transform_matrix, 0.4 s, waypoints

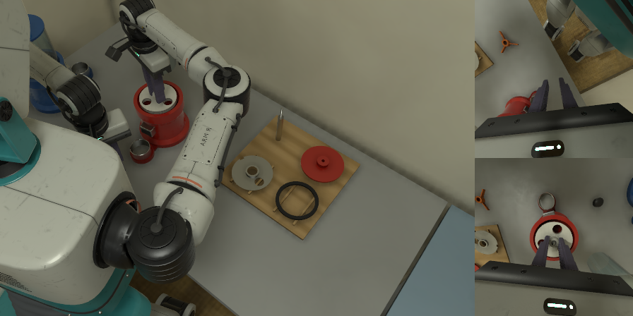R 515 30 146, 0 0 -100, 55 83 0, 24. L 272 31 136, 0 0 -100, -75 67 0, 28. Base. Camera -147 -428 996, 53 19 -83, 33 -94 0
right matrix: -0.835 0.551 0.001 0.515 0.551 0.835 -0.001 0.030 -0.002 0.000 -1.000 0.146; gripper: 0.024
left matrix: -0.667 -0.745 0.001 0.272 -0.745 0.667 -0.002 0.031 0.001 -0.002 -1.000 0.136; gripper: 0.028
base: 0.000 0.000 0.000

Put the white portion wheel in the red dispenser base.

right matrix: -0.835 0.551 0.002 0.516 0.551 0.835 -0.001 0.029 -0.002 0.000 -1.000 0.137; gripper: 0.000
